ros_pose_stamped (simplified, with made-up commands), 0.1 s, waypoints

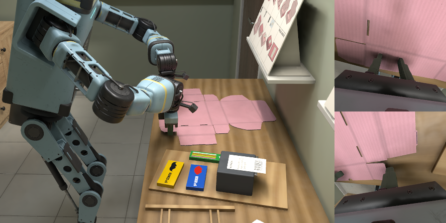R 412 -194 25, 0 24 -97, 0 -97 -24, 0. L 413 43 15, 1 0 -100, 1 -100 0, 44. Base. Camera 344 -1471 770, 4 89 -46, 100 -5 -1
right_pose: {position: {x: 0.4121, y: -0.1943, z: 0.0248}, orientation: {x: -0.993, y: 0.001, z: 0.002, w: 0.120}}
right_gripper: {position: 0.0000}
left_pose: {position: {x: 0.4131, y: 0.0431, z: 0.0146}, orientation: {x: -1.000, y: -0.003, z: -0.003, w: 0.000}}
left_gripper: {position: 0.0441}
base: {forward: 0.0000, left: 0.0000, turn_left: 0.000}

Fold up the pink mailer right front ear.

right_pose: {position: {x: 0.4136, y: -0.1868, z: 0.0362}, orientation: {x: -0.979, y: 0.001, z: 0.002, w: 0.202}}
left_pose: {position: {x: 0.4132, y: 0.0430, z: -0.0002}, orientation: {x: -1.000, y: -0.003, z: 0.001, w: -0.002}}
left_gripper: {position: 0.0437}
base: {forward: -0.0001, left: -0.0001, turn_left: 0.000}
